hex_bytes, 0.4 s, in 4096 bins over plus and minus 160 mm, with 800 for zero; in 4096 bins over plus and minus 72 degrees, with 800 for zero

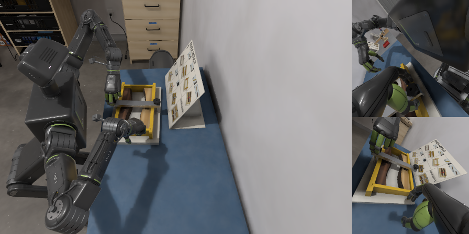R -154 820 566, 0 100 0, 46 0 89, 49, tips 15 15 125, 24 79 125, 7 79 125, -10 40 66, -21 39 59. L -290 834 802, 0 100 0, 3 0 100, 47, tips 15 -16 124, 24 -78 125, 7 -78 125, -10 -40 66, -21 -39 60. Base. Camera 946, 3 77 64, 100 -4 0

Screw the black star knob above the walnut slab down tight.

8077F97FD8008008007E68008008008008008008008008008008008008008008008017F27F480B8056A182D800800800800800800800800800800800800800800800800800800
